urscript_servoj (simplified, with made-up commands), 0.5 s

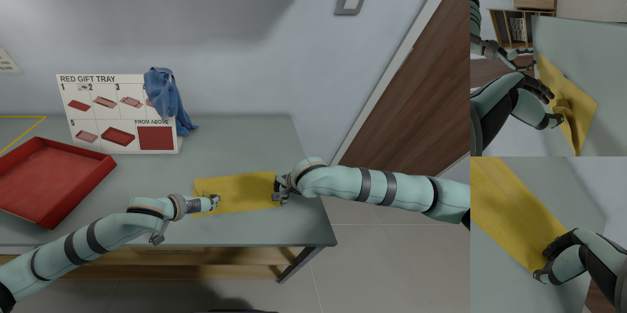R joints 66 58 -67 119 72 -87 97, 472 -142 812, -17 0 -98, 98 14 -17, 28, tips 13 19 105, 18 60 106, 3 59 105. L joints 32 49 -43 127 46 -56 -17, 460 93 819, 69 -1 -73, -2 100 -3, 29, tips 12 -18 104, 18 -60 105, 3 -60 105. Torso joints 196. Base. Head 0 36. Camera 176 0 1316, 69 0 -73, 0 -100 0
right: servoj([1.1510, 1.0142, -1.1747, 2.0773, 1.2555, -1.5250, 1.6941])
right: rq_move(166)
right: set_thumb([0.013, 0.019, 0.105])
right: set_index([0.018, 0.060, 0.106])
right: set_middle([0.003, 0.059, 0.105])
left: servoj([0.5652, 0.8628, -0.7419, 2.2242, 0.7994, -0.9714, -0.3012])
left: rq_move(163)
left: set_thumb([0.012, -0.018, 0.104])
left: set_index([0.018, -0.060, 0.105])
left: set_middle([0.003, -0.060, 0.105])
set_torso([0.196])
set_base([0.000, 0.000, 0.0000])
set_head([0.0014, 0.6293])

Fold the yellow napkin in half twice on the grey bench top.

right: servoj([1.1784, 1.0085, -1.1611, 2.0727, 1.2529, -1.5356, 1.6910])
left: servoj([0.7956, 0.9474, -0.7347, 2.1477, 1.2607, -1.1284, -0.1395])
left: set_thumb([0.012, -0.019, 0.104])
left: set_middle([0.003, -0.061, 0.105])
set_head([0.0032, 0.6312])
